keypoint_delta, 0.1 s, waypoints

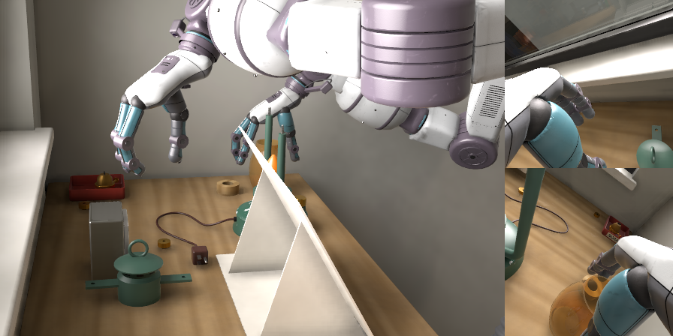R 52 498 1661, 0 100 0, -98 0 -21, 118, tips 21 -11 153, 34 127 155, 9 127 154. L -143 325 1061, 0 100 0, 69 0 73, 61, tips 21 -17 153, 33 -99 155, 9 -99 154. Base. Camera 598, 1 30 95, 100 -3 0

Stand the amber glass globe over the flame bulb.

R500522500500501500500500500t500501500i500499500m500499500 L500500500504500503498500496t500500500i500500500m500500500 B500500500
